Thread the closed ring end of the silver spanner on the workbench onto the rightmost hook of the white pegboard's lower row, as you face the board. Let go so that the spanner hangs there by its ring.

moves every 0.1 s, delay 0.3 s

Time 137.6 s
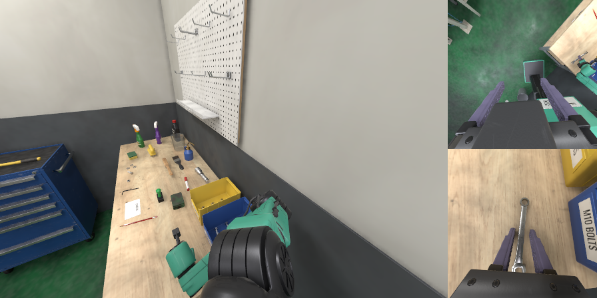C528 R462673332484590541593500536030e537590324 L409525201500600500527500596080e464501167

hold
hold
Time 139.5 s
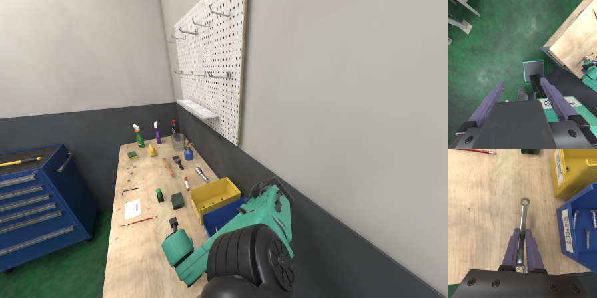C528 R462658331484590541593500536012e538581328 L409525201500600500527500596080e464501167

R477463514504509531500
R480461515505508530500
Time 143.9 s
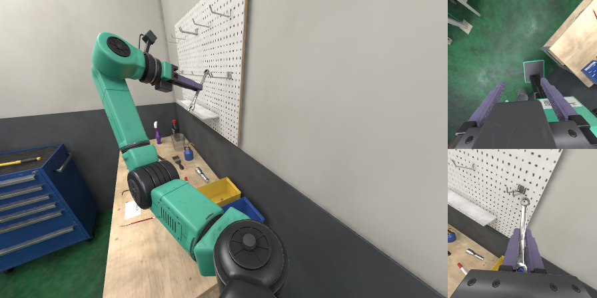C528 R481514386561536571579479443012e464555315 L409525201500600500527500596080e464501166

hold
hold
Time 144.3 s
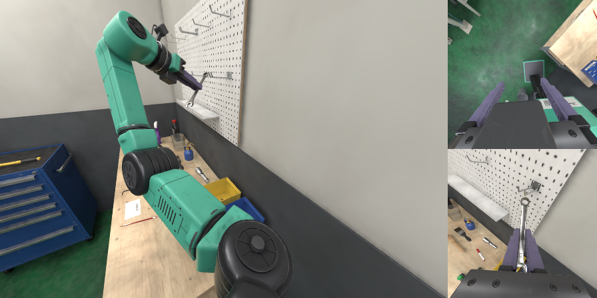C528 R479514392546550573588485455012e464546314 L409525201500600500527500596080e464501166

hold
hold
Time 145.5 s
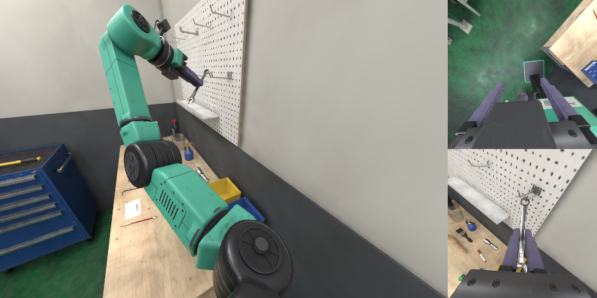C528 R481511395546550573588485455012e467542315 L409526201500600500527500596080e465501166

R503500503
R503504500
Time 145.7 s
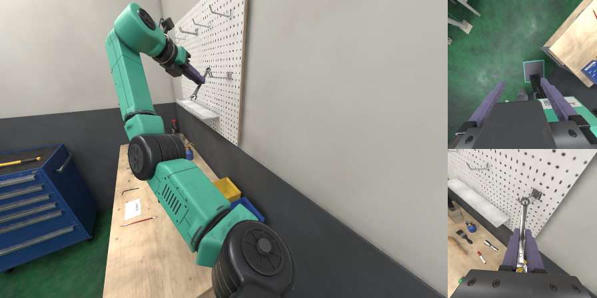C528 R482510398545550574588486456012e469539316 L409525201500600500527500596080e464501166

R504505499
R504505499500501499500
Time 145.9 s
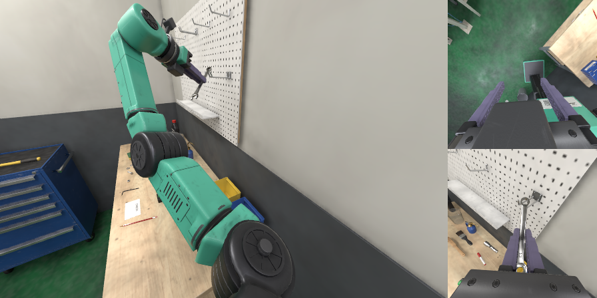C528 R482509400545550574589486456012e470538317 L409525201500600500527500596080e464501166

R504507501501502497500
R504509502503504495500
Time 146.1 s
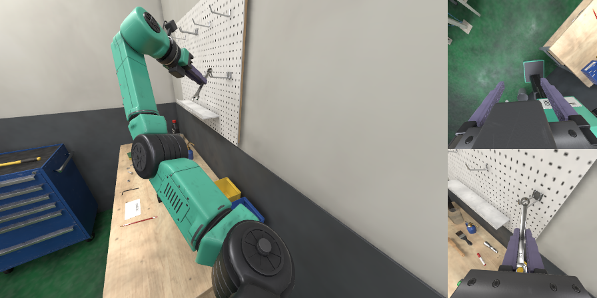C528 R483510401545550574589486456012e470539317 L409525201500600500527500596080e464501166

R504509503506507492500
R503508503507509490500
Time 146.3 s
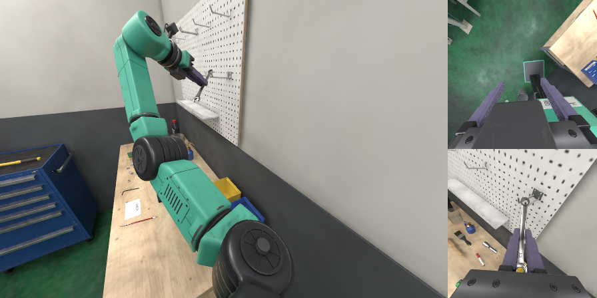C528 R484511401545550574588485456012e470540318 L409526201500600500527500596080e464501166

R503508504507509489500
R503507504507509489500
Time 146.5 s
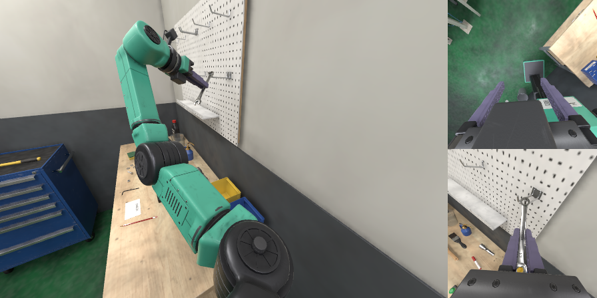C528 R484514402549547574587483453012e469544319 L409525201500600500527500596080e464501166

R505507503507509489500
R506507503508509489500
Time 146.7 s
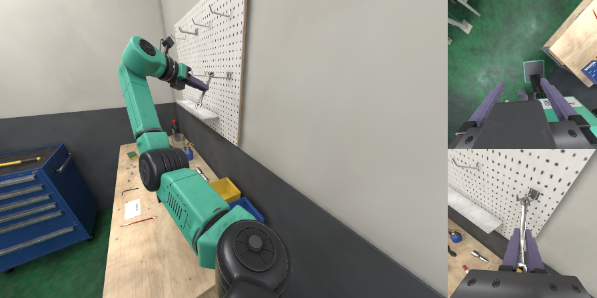C528 R485516403559537572581479445012e469549320 L409525201500600500527500596080e464501166

R506506504509508490500
R506505505510506491500
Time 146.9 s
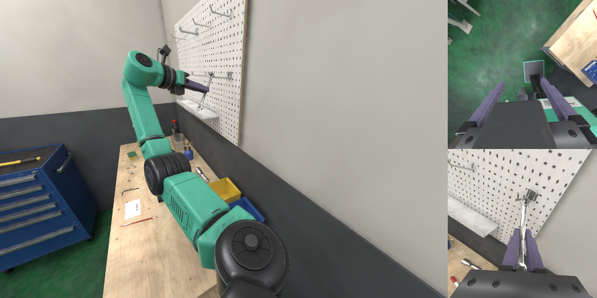C528 R485517404564530570576476440012e470554321 L409526201500600500527500596080e464501166

R508505507512504491500
R509504507513502490500
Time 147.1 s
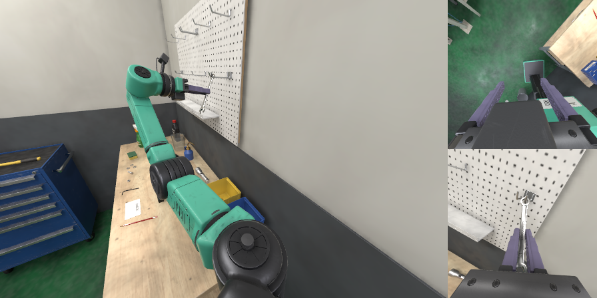C528 R486519405571521567570474434012e471558323 L409525201500600500527500596080e464501166

R509504507513502491500
R510503507513502491500
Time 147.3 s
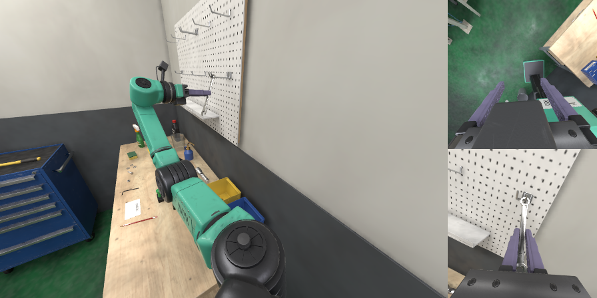C528 R487521407576508565564475428012e473562324 L409525201500600500527500596080e464501166

R511502507513502491500
R511502507513501491500
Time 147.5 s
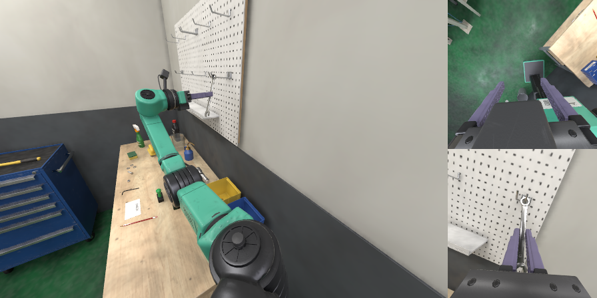C528 R489522409577499564562477425012e476568326 L409525201500600500527500596080e464501166

R511502508511501492500
R511502507509501493500
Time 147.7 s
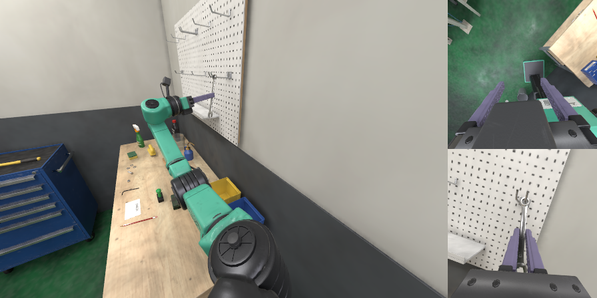C528 R491523411577485561559481421012e480572327 L409525201500600500527500596080e464501166

R511501506507501495500
R510501505506501496500
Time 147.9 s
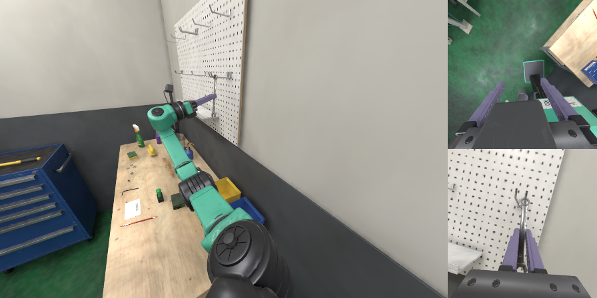C528 R493524413576474559557485419012e484575329 L409525201500600500527500596080e464501166

R507500502
R503499499501500499500
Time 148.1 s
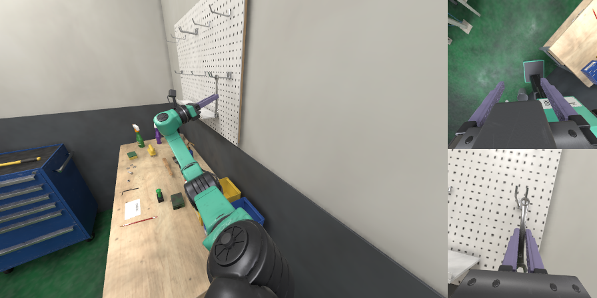C528 R494524415576468557556486418012e488577330 L409525201500600500527500596080e464501166

hold
hold
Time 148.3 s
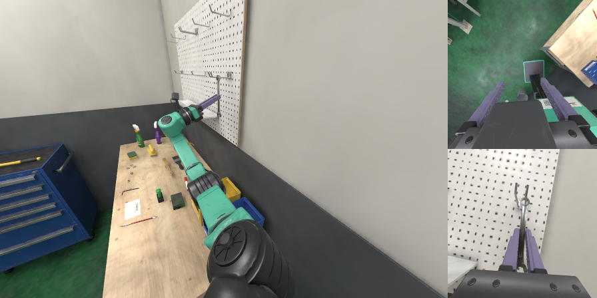C528 R497525417575462555555489417012e490577331 L409525201500600500527500596080e464501166

R501499498501500500537
hold
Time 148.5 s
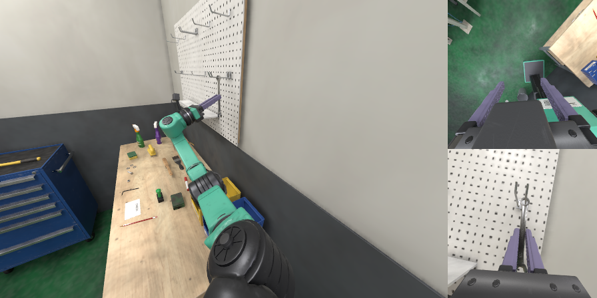C528 R497525417575462555555489417012e491577331 L409525201500600500527500596080e464501166

hold
hold
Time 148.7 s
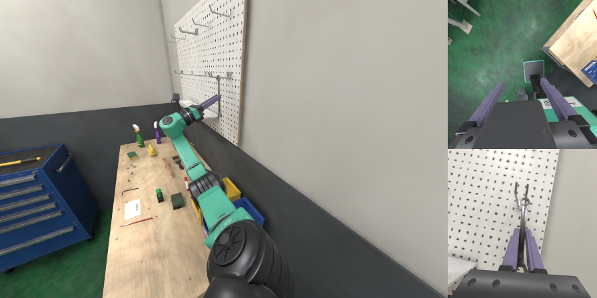C528 R497525417575462555555489417012e491577331 L409525201500600500527500596080e464501166

hold
hold
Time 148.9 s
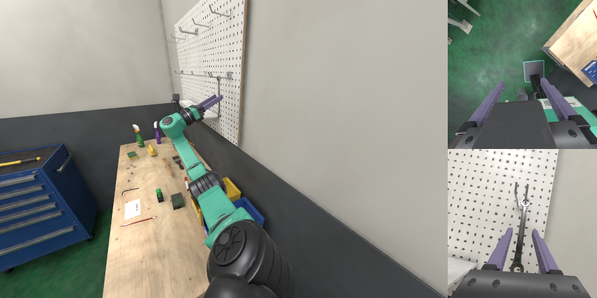C528 R497525417575462554555489417050e491577331 L409525201500600500527500596080e464501166

R499500496500500500514
R494501493
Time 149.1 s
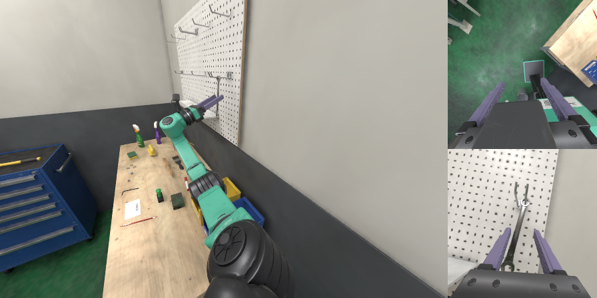C528 R497525417575462554555489417049e491577331 L409525201500600500527500596080e464501166

R486503488
R477505482
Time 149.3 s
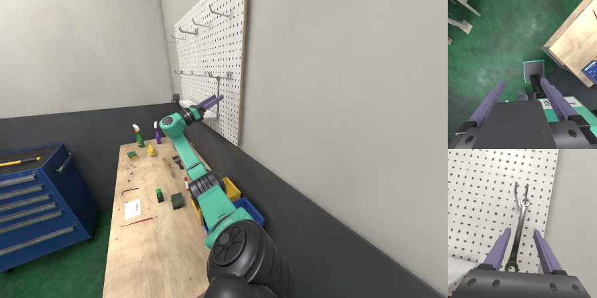C528 R497525417575462554555489417049e491577331 L409525201500600500527500596080e464501166

R470508477
R467509475
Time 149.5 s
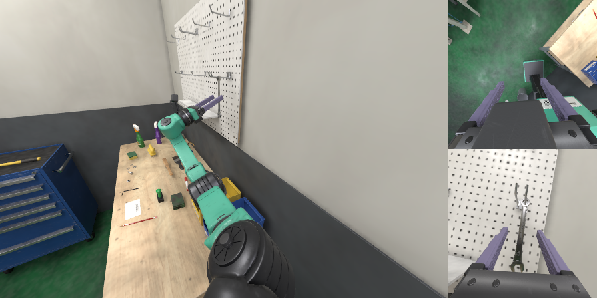C528 R495526416575462554555489417063e490578331 L409525201500600500527500596080e464501166

R471508478
R479505482
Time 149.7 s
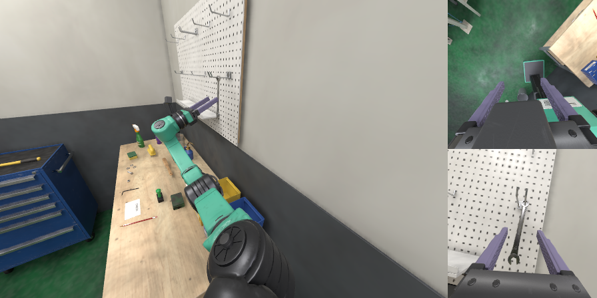C528 R489527412575462555555489417063e488579330 L409525201500600500527500596080e464501166

R488503488
R496501495
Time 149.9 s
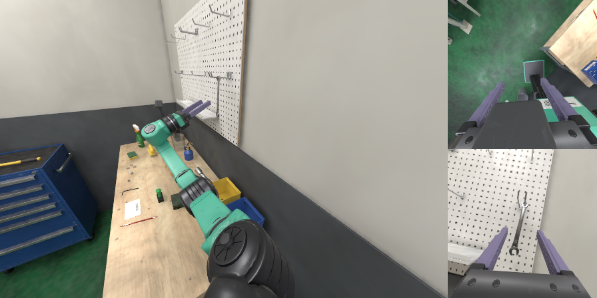C528 R482530407574462555555489417063e485580328 L409526201500600500527500596080e464501166

hold
hold
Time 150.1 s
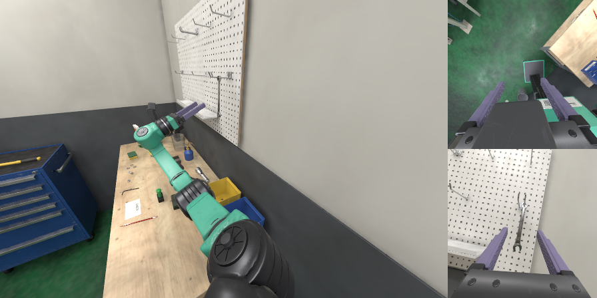C528 R478530405575462554555489417063e483580326 L409526201500600500527500596080e465501166

hold
hold
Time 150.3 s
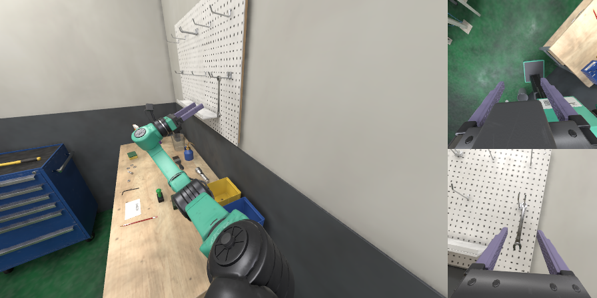C528 R477531404575462554555489417063e482580326 L410525201500600500527500596080e464501166

hold
hold
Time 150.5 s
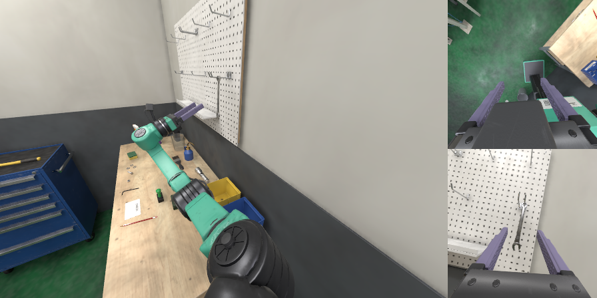C528 R477531404575462554555489417063e481580325 L409525201500600500527500596080e464501166

hold
hold
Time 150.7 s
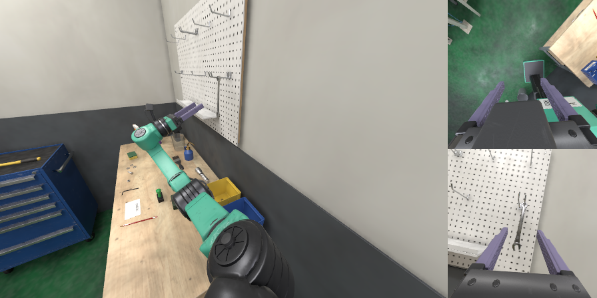C528 R477531404575462554555489417063e482580326 L409525201500600500527500596080e464501166

hold
hold
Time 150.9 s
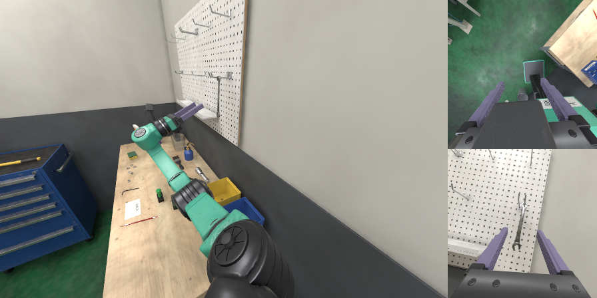C528 R477531404575462554555489417063e482580326 L409526201500600500527500596080e464501166

hold
hold
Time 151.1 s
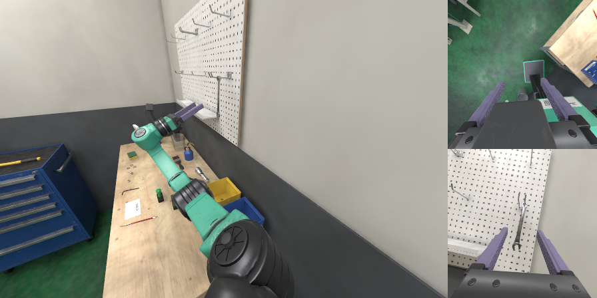C528 R477531404575462554555489417063e482580326 L409525201500600500527500596080e464501166

hold
hold
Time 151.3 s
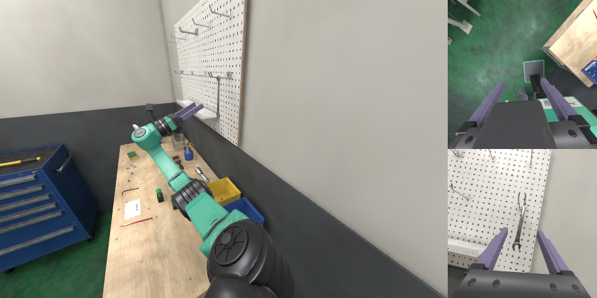C528 R477531404575462554555489417063e481580326 L409525201500600500527500596080e464501166

hold
hold
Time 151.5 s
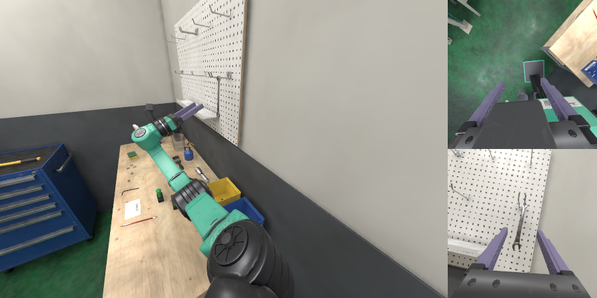C528 R477531404575462554555489417063e482580326 L409525201500600500527500596080e464501166

done
